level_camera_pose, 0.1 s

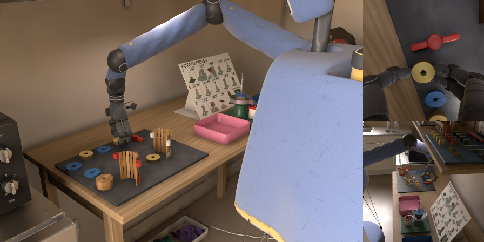R -263 624 1333, 0 100 0, 51 0 -86, 49, tips 0 -38 162, 15 32 160, -15 34 161. Base. Camera 645, 0 37 93, 100 0 0
R434656583500600500551500414049t500500500i500500500m500500500 B500500500

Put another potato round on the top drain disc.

R434656583500600500551500414046t500503500i500500499m500498499
